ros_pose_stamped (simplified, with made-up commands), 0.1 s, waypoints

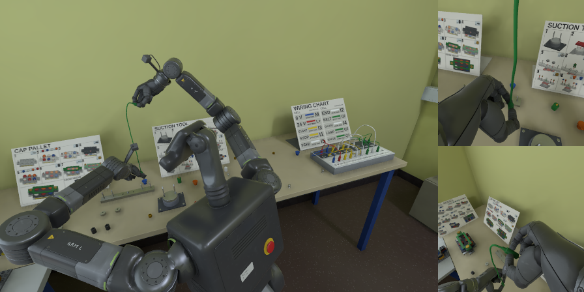R 592 -54 1253, 0 64 -77, 100 0 0, 2, tips 18 34 107, 19 56 107, 7 45 63, -10 43 56, -22 42 51. L 585 -3 946, -1 -61 -79, -100 -1 2, 2, tips 18 -33 106, 19 -56 108, 6 -43 73, -10 -40 65, -21 -40 58. Base. Camera -259 314 1496, 64 -62 -46, -72 -69 -6
right_pose: {position: {x: 0.5923, y: -0.0544, z: 1.2531}, orientation: {x: -0.666, y: -0.663, z: -0.242, w: 0.242}}
right_gripper: {position: 0.0017}
right_thumb: {thumb_x: 0.0181, thumb_y: 0.0340, thumb_z: 0.1067}
right_index: {index_x: 0.0191, index_y: 0.0561, index_z: 0.1074}
right_middle: {middle_x: 0.0067, middle_y: 0.0453, middle_z: 0.0628}
right_ring: {ring_x: -0.0105, ring_y: 0.0428, ring_z: 0.0559}
right_little: {little_x: -0.0221, little_y: 0.0416, little_z: 0.0509}
left_pose: {position: {x: 0.5851, y: -0.0030, z: 0.9463}, orientation: {x: 0.674, y: -0.666, z: 0.221, w: 0.231}}
left_gripper: {position: 0.0016}
left_thumb: {thumb_x: 0.0178, thumb_y: -0.0331, thumb_z: 0.1063}
left_index: {index_x: 0.0185, index_y: -0.0559, index_z: 0.1081}
left_middle: {middle_x: 0.0063, middle_y: -0.0434, middle_z: 0.0726}
left_ring: {ring_x: -0.0098, ring_y: -0.0401, ring_z: 0.0649}
left_little: {little_x: -0.0212, little_y: -0.0395, little_z: 0.0584}
base: {forward: 0.0000, left: 0.0000, turn_left: 0.000}

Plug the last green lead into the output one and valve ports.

right_pose: {position: {x: 0.5924, y: -0.0547, z: 1.2531}, orientation: {x: -0.668, y: -0.663, z: -0.240, w: 0.240}}
right_gripper: {position: 0.0009}
right_thumb: {thumb_x: 0.0194, thumb_y: 0.0383, thumb_z: 0.1051}
right_index: {index_x: 0.0192, index_y: 0.0524, index_z: 0.1058}
right_middle: {middle_x: 0.0067, middle_y: 0.0446, middle_z: 0.0627}
right_ring: {ring_x: -0.0098, ring_y: 0.0423, ring_z: 0.0561}
right_little: {little_x: -0.0216, little_y: 0.0413, little_z: 0.0512}
left_pose: {position: {x: 0.5852, y: -0.0026, z: 0.9464}, orientation: {x: 0.674, y: -0.666, z: 0.222, w: 0.231}}
left_gripper: {position: 0.0006}
left_thumb: {thumb_x: 0.0184, thumb_y: -0.0390, thumb_z: 0.1026}
left_index: {index_x: 0.0198, index_y: -0.0501, index_z: 0.1042}
left_middle: {middle_x: 0.0063, middle_y: -0.0433, middle_z: 0.0712}
left_ring: {ring_x: -0.0099, ring_y: -0.0401, ring_z: 0.0634}
left_little: {little_x: -0.0207, little_y: -0.0395, little_z: 0.0565}
base: {forward: -0.0001, left: -0.0003, turn_left: 0.000}
